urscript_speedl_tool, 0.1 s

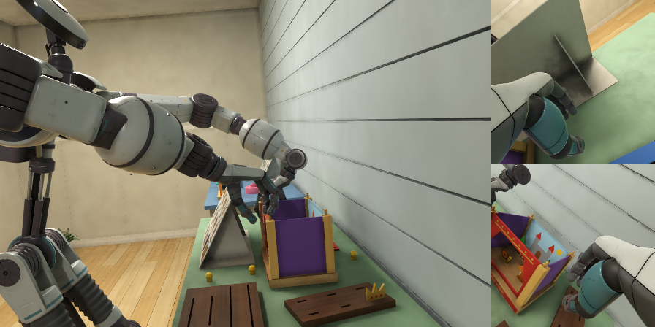R 15 244 1009, 28 95 14, 85 -31 43, 27, tips 22 34 153, 30 81 155, 6 81 154. L 75 395 1567, 1 100 0, 100 -1 5, 44, tips 21 -25 153, 29 -90 154, 6 -90 154. Base. Camera 1252, -1 11 99, 100 9 0

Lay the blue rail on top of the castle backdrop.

speedl(in_tool([0.000, 0.000, 0.000, 0.00, 0.00, 0.00]), a=5) # right
rq_move(198) # right
set_thumb([0.000, 0.000, 0.000]) # right
set_index([0.000, 0.000, 0.000]) # right
set_middle([0.000, 0.000, 0.000]) # right
speedl(in_tool([0.000, 0.000, 0.000, 0.00, 0.00, 0.00]), a=5) # left
rq_move(160) # left
set_thumb([0.000, 0.000, 0.000]) # left
set_index([0.000, 0.000, 0.000]) # left
set_middle([0.000, 0.000, 0.000]) # left
set_base([0.191, 0.000, 0.00])
